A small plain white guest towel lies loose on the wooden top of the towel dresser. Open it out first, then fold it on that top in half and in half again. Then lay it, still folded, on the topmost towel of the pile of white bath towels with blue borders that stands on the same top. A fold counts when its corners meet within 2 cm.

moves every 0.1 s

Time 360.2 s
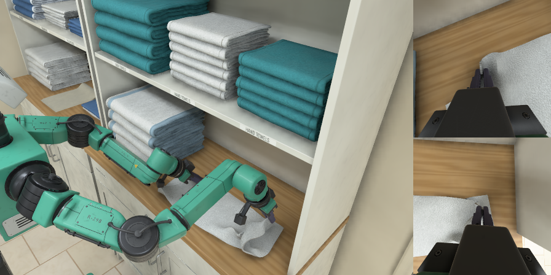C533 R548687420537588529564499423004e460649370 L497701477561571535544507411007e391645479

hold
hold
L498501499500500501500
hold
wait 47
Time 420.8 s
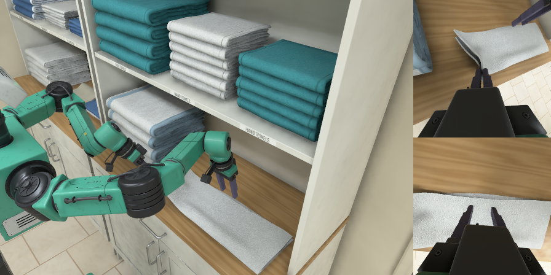C533 R516688452518597518573499431042e463621379 L459686464563578500544464418005e365630513

R458499538499495502513e500490520
R458499538499495503500
R458499538500496503513
R459499538500496503500
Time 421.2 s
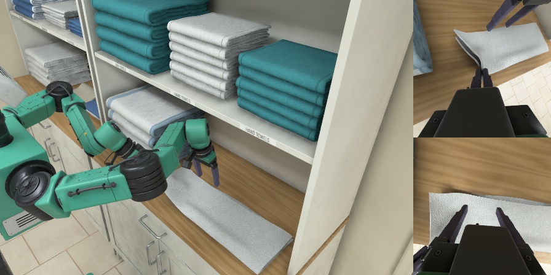C533 R498688468514597518577501436068e463618387 L459686464563578500544464418005e365630513

R462498535500495503500
R475499521e498496520
R490499507e499498508
Re500500502
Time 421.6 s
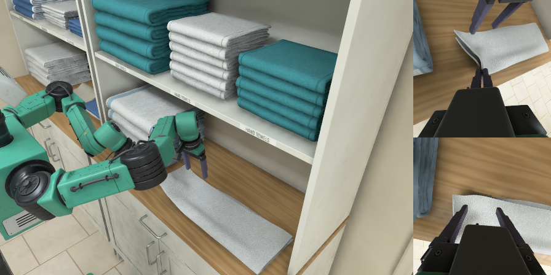C533 R490688476511598518579502439068e462616394 L458685465563578500544464418005e365630513

R499499498500500500500
hold
R499499500
hold
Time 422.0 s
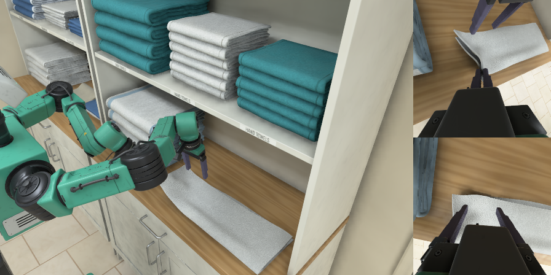C533 R490688476511598517579502439068e462616394 L459686464563578500544464418005e365630513

hold
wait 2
R490494506501498499503
R480490513502497498504
R476490517501498498500
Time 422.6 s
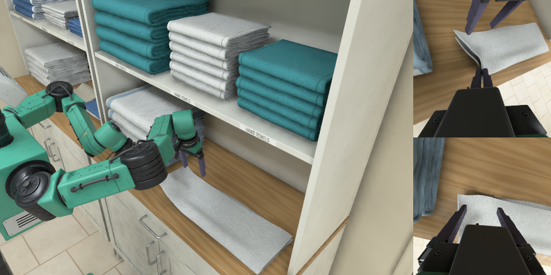C533 R486686478512597519580502441072e462615395 L459686464563578500544464418005e365630513

R476494517500498499500
R476498517499498500500
R478501517497498501500e494497522
R482506513495499503500e494501526 L499498500
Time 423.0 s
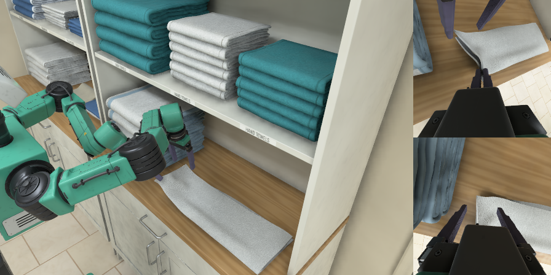C533 R477685486512598517582501443072e460614402 L459686464563578500544464418005e365630513

R487512509492499504500e493505527 L499496500
R491516505491499504500 L500495499
R494517502491499504500 L500496499
R497516499493499503500 L499497499
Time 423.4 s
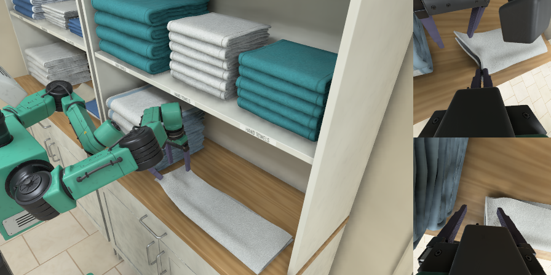C533 R473691489505600505583498444072e457617413 L459684464563578500544464418005e365629513

R500514498496500501500 L499498499
R501512498
R502511497500500500500
R503511497
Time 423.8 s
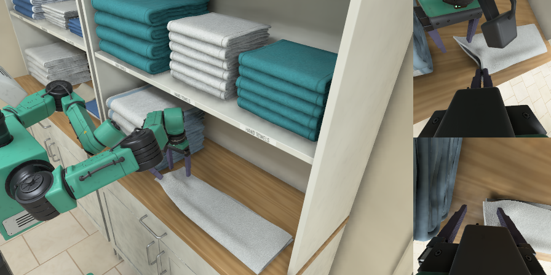C533 R473697488504600501583497444072e457620415 L459684464563577500544464418005e365629512

R503510497
R503508497
R503505496
R503502496
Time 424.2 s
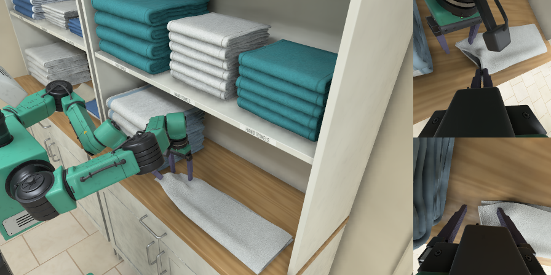C533 R475701487504600501583497444072e458622415 L459684464563578500544464418005e365629513

R503501497
R502502498
R500502499
R499502499
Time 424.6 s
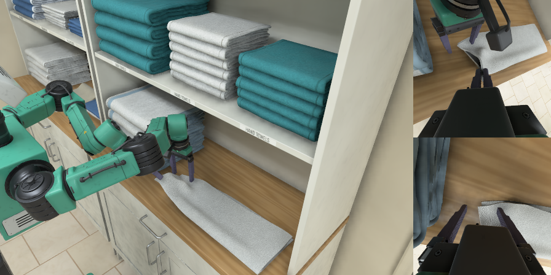C533 R476702486504600501583497444072e458623415 L459684464563578500544464418005e365629512

hold
hold
R501500499502501503494 L496507501501500501500e499500501
R503498499505501506488 L493516504501500502500e498503501
